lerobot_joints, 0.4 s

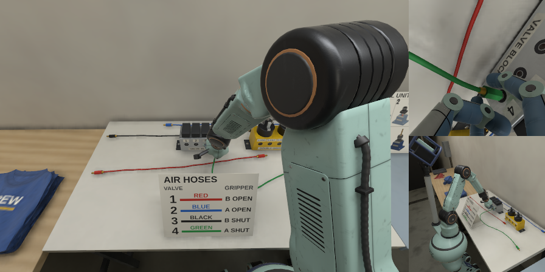R joints -8 23 121 -45 11 64, 487 44 57, 37 -7 -93, 90 -19 38, 33, tips 0 28 103, 20 11 147, -20 11 146. Torso joints 281. Base. Camera 49 193 670, 66 -15 -74, -22 -98 0
{"j1.pos": -8.5, "j2.pos": 22.5, "j3.pos": 120.8, "j4.pos": -45.5, "j5.pos": 11.2, "j6.pos": 63.6, "grip.pos": 23, "thumb_x.pos": 0.0, "thumb_y.pos": 28.5, "thumb_z.pos": 102.8, "index_x.pos": 19.7, "index_y.pos": 11.0, "index_z.pos": 146.5, "middle_x.pos": -19.6, "middle_y.pos": 11.4, "middle_z.pos": 146.2, "t1.pos": 280.9, "forward.pos": 0.0, "left.pos": 0.0, "turn_left.pos": 0.0}

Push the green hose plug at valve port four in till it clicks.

{"j1.pos": -8.5, "j2.pos": 22.5, "j3.pos": 120.7, "j4.pos": -45.3, "j5.pos": 11.3, "j6.pos": 63.4, "grip.pos": 13, "thumb_x.pos": 0.0, "thumb_y.pos": 28.7, "thumb_z.pos": 102.0, "index_x.pos": 10.7, "index_y.pos": 6.0, "index_z.pos": 142.5, "middle_x.pos": -10.6, "middle_y.pos": 6.4, "middle_z.pos": 142.2, "t1.pos": 280.9, "forward.pos": 0.0, "left.pos": 0.0, "turn_left.pos": 0.0}
